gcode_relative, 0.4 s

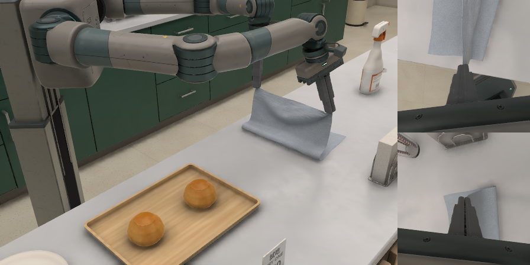R 857 -245 147, 32 2 -95, -83 -47 -29, 0. L 664 -52 148, -1 -1 -100, -43 -90 1, 0. Camera 496 -1360 703, -2 87 -49, 100 1 -4

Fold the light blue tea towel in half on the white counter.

T1 G91 G1 X0.2 Y-0.3 Z0.6 A0.0 B-0.2 C-0.4 S0.0
T2 G91 G1 X0.7 Y-0.1 Z-0.4
